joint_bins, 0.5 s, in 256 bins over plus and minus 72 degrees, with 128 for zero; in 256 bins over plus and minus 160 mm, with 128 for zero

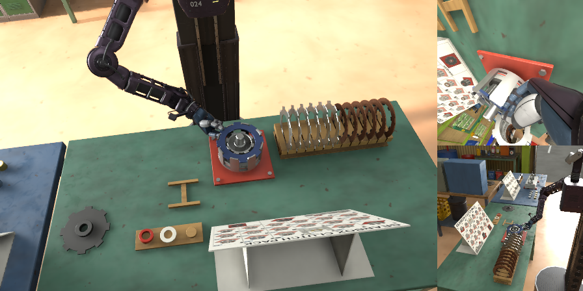R joints 50 40 -115 102 -67 -37 -54, 427 2 96, 62 71 33, 20 26 -95, 1, tips 12 32 104, 19 45 104, 5 46 104, -9 36 47, -18 35 43. Torso joints 801. Base. Camera 1066 -31 912, -58 1 -81, 11 99 -6

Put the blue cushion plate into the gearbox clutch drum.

138 126 119 133 160 131 109 0 128 128 128 128 128 128 128 128 128 128 128 128 128 128 128 128 128 128 128
